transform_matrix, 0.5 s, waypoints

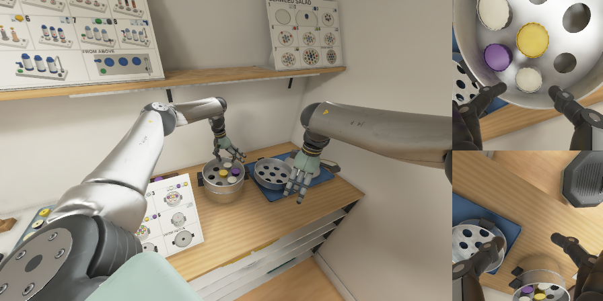R 625 61 239, 0 0 -100, -100 -2 0, 65, tips 0 -42 145, 23 102 129, 0 40 147, -23 102 129. L 653 430 159, 6 -20 -98, -27 94 -20, 58, tips 0 38 145, 23 -102 129, 0 -37 147, -23 -101 131. Base. Head 36 35. Camera 128 54 684, 66 47 -58, 58 -81 0
right matrix: 0.021 -1.000 0.005 0.625 -1.000 -0.021 0.000 0.061 0.000 -0.005 -1.000 0.239; gripper: 0.065; thumb: 0.000 -0.042 0.145; index: 0.023 0.102 0.129; middle: 0.000 0.040 0.147; ring: -0.023 0.102 0.129
left matrix: -0.960 -0.273 0.060 0.653 -0.280 0.940 -0.195 0.430 -0.003 -0.204 -0.979 0.159; gripper: 0.058; thumb: 0.000 0.038 0.145; index: 0.023 -0.102 0.129; middle: 0.000 -0.037 0.147; ring: -0.023 -0.101 0.131
base: 0.000 0.000 0.000
head: 0.621 0.618

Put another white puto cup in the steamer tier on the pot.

right index: 0.023 0.102 0.130; middle: 0.000 0.041 0.147; ring: -0.023 0.102 0.130
left matrix: -0.957 -0.276 0.093 0.507 -0.288 0.941 -0.179 0.549 -0.038 -0.198 -0.980 0.165; thumb: 0.000 0.039 0.145; ring: -0.023 -0.103 0.128
head: 0.619 0.619
